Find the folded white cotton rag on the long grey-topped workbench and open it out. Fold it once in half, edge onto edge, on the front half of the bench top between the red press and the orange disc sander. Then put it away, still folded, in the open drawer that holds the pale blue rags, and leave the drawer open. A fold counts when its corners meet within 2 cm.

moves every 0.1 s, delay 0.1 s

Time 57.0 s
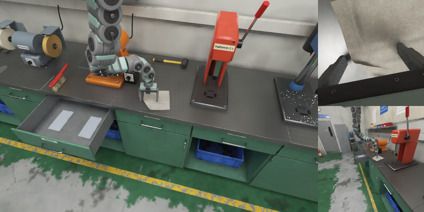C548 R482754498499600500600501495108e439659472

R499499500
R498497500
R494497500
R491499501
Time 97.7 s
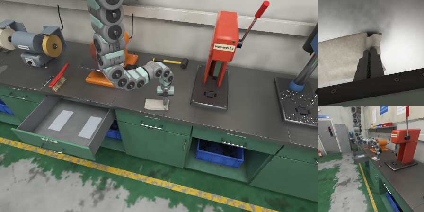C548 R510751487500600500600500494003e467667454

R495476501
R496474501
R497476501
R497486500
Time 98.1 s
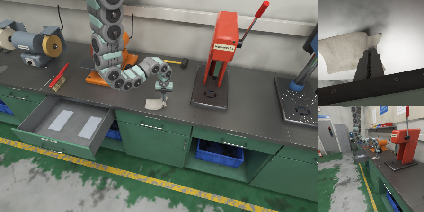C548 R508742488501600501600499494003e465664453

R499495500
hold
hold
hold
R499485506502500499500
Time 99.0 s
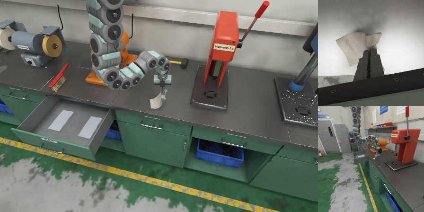C548 R506726494505600506600495495003e460659454

R475467535509495494500
R465477534508493497500
R457486530505491500500
R450495525503490501500e481498500
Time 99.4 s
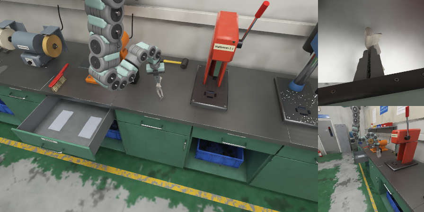C548 R496714506511598517599488501003e454656453

R448499522502490502500
R446501518501490502500
R447501516501489502500
R446501512501489503500
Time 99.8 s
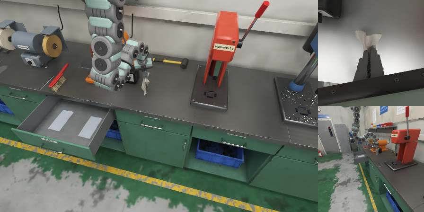C548 R475713516507598521598490515003e447656453

R447500508501489503500
R447499504500488503500
R447498502500488502500
R446498499500488502500
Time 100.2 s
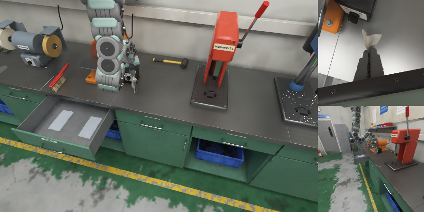C548 R449713519500598522594493533003e441656451

R445499495500488503500
R445500492500488503500e485499494
R446501489500488502500e484499494
R445500487499487502500
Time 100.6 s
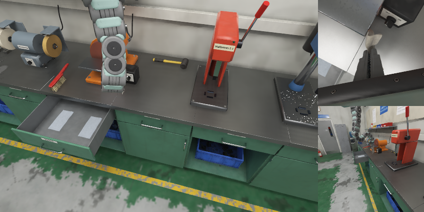C548 R429712518495597522588494546003e437655450

R446499485499487502500
R446499485499488502500
R446500484499488502500
R447499482499488502500
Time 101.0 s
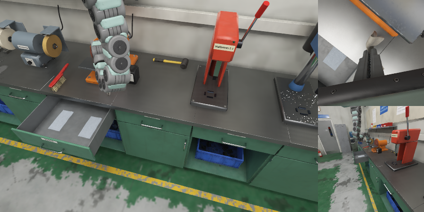C548 R406712512490598519579496562003e430655448

R449497479499488501500
R453497475499488501500
R455498472499489501500
R456500469499490501500
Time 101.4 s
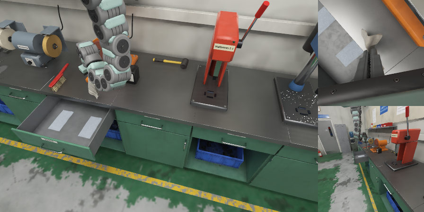C548 R384712503486598516567498574003e423654447

R456501468498491500500
R460501465498492499500
R462499463498492500500e478495484
R463498461498492500500e477493481
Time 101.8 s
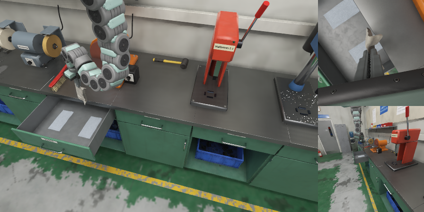C548 R364712487485598512555499583003e412653441

R462499459498492500500e473489474
R464500458498492499500e469484467
R465500458498493499500e468479464
R464498460498493500500e471477468
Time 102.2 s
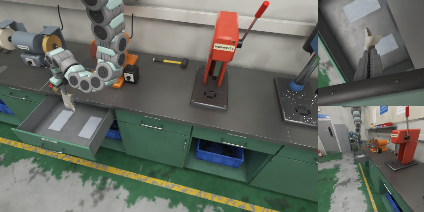C548 R350712472485599508546500589003e402649432

R465497460498492500500e476480476
R464499461499492500500
R462500464499492500500
R466501467498492499500
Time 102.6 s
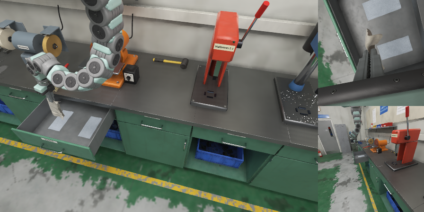C548 R332711453485599504535501594003e388640421

R471500472497493500500
R478499480498496501500
R487500486
R494499494
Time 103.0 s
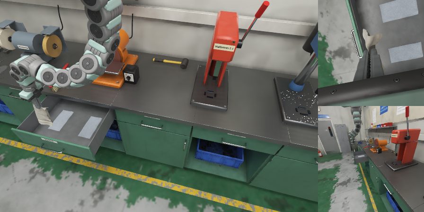C548 R321712442486599501527503596003e382637421

hold
hold
hold
hold
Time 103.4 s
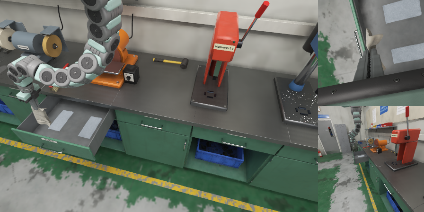C548 R320711441486599501527503596003e382637420

hold
hold
R499501501
hold
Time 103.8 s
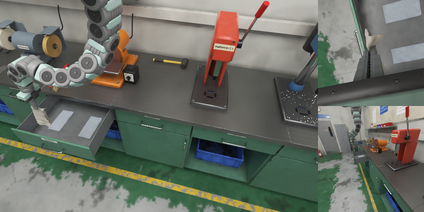C548 R320711441486599501527503596003e382637421

hold
R500500499500499500500
hold
R500500500
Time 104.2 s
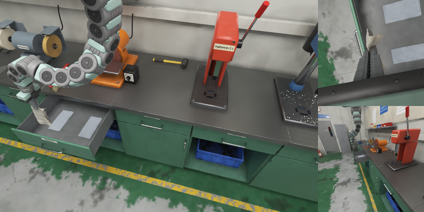C548 R320712441486599501527503596003e381637421

hold
hold
hold
hold
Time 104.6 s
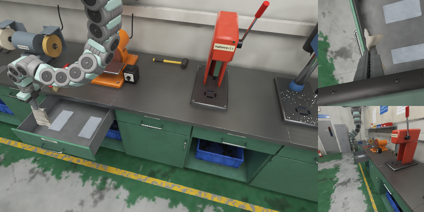C548 R320712441486599501527503596003e381637421

hold
hold
hold
hold
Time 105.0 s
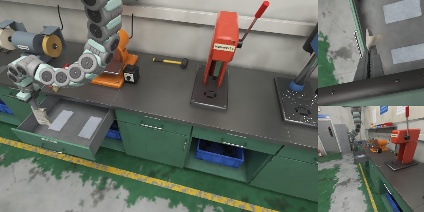C548 R320712441486599501527503596003e381637421

hold
hold
hold
hold
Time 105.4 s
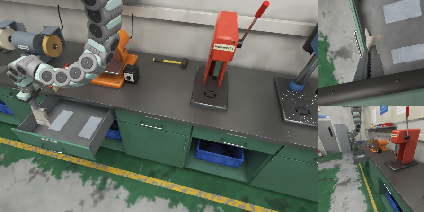C548 R320712441486599501527503596003e381637421

hold
hold
hold
hold
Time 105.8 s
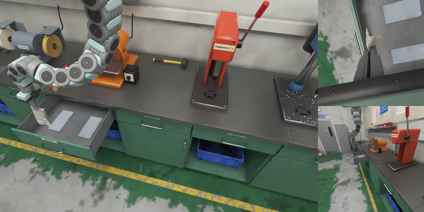C548 R320712441486599501527503596003e381637421

hold
R500501500
R500504500e500504501
R500509500e500510500
R500514500e500515500
R500519500e500519500
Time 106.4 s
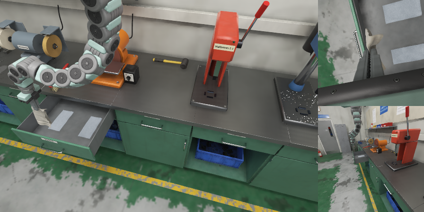C548 R320714441486599501527503596003e381639421

R500524500e500522501
R500525500e500523501
R500523500e500522501
R500520500e500520500
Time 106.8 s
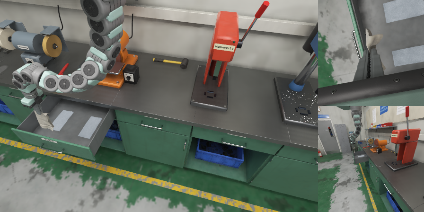C548 R320723441486599501527503596003e381648421

R500519500e500520500
R500520500e500521500
R500522499e500521500
R500521499e500520500
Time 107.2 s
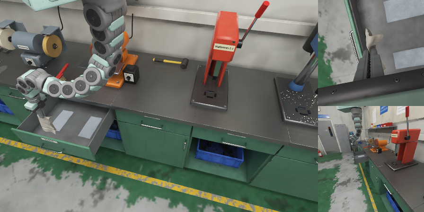C548 R320733441486599501527503596003e382659421

R500519500e500519500
R500518500e500519500
R500518500e500519500
R500518500e500519500
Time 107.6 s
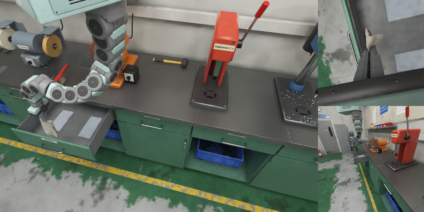C548 R320742441486599501527503596003e382667421

R500519500e500519500
R500519500e500519500
R500519500e500519500
R500519500e500519500
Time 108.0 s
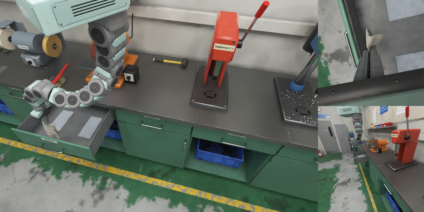C548 R320750441486599501527503596003e382675421

R500519500e500519500
R500519500e500519500
R500518500e500519500
R500516500e499518500
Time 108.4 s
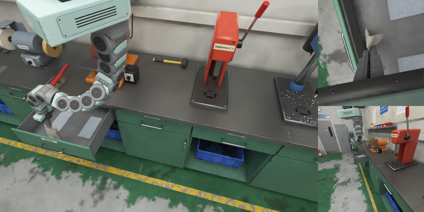C548 R320758441486599501527503596003e382683421

R500513500e499516498
R500508500e498511499
Re499505500
R500501500
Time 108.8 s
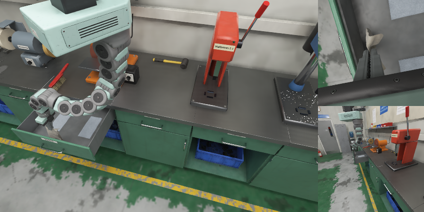C548 R320763441486599500527504596003e381688421

hold
hold
hold
hold
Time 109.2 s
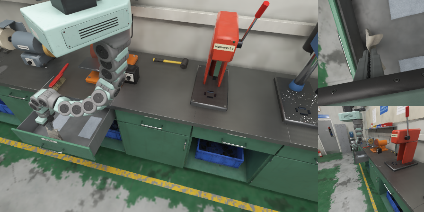C548 R320763441486599501527503596003e381688421

hold
hold
hold
R505514512500500496500
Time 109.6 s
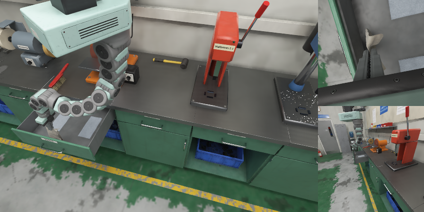C548 R320763441486599501527503596003e382688421

R510528523500500493500
R512532529499500492500
R514532527499501492500
R512532529499501494500
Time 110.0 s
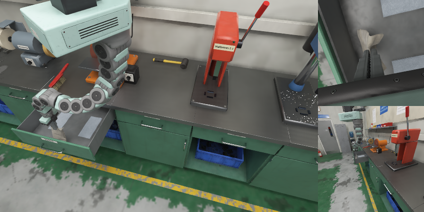C548 R324774450496600501527501596003e377692433

R510532529499500497500
R508531532
R509530532
R510530532
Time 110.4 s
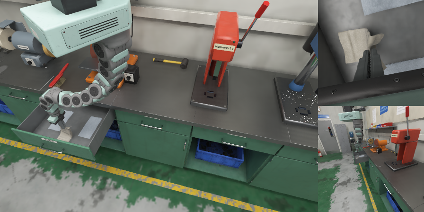C548 R328786461501600500528500596003e377696444

R511528533
R509525531
R507522528
R505517522
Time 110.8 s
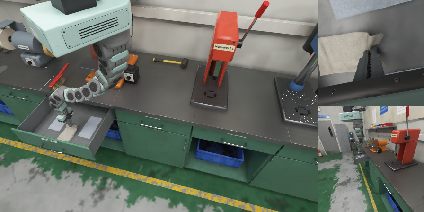C548 R332799475501600500528500596003e378699458

R505512517
R503506510
hold
hold
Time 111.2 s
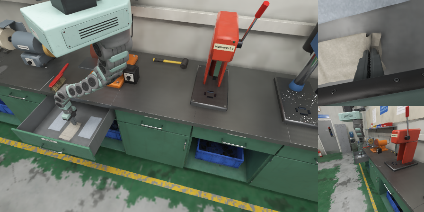C548 R334804483500600500528500596003e377698468

hold
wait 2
R500500499
R500499499
hold
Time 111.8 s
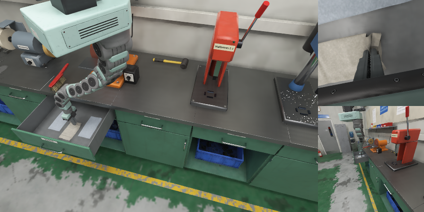C548 R334804482500600500528500596003e377699467

hold
hold
R499494501
R499488502
